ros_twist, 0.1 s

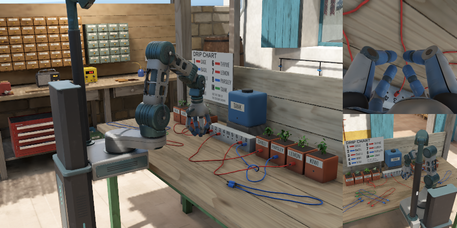R 472 -10 947, 7 3 -100, 25 97 5, 23, tips 0 -21 158, 21 0 157, 0 21 158, -21 0 158. Base. Camera -435 -1427 1466, 45 86 -24, 88 -48 -3

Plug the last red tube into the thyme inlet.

twist: {linear: {x: -0.111, y: 0.211, z: 0.021}, angular: {x: -0.01, y: 0.06, z: 0.93}}
gripper: {position: 0.023}
thumb: {thumb_x: 0.000, thumb_y: 0.000, thumb_z: 0.000}
index: {index_x: 0.000, index_y: 0.000, index_z: 0.000}
middle: {middle_x: 0.000, middle_y: 0.000, middle_z: 0.000}
ring: {ring_x: 0.000, ring_y: 0.000, ring_z: 0.000}
cmd_vel: {linear: {x: 0.000, y: 0.000}, angular: {z: 0.00}}
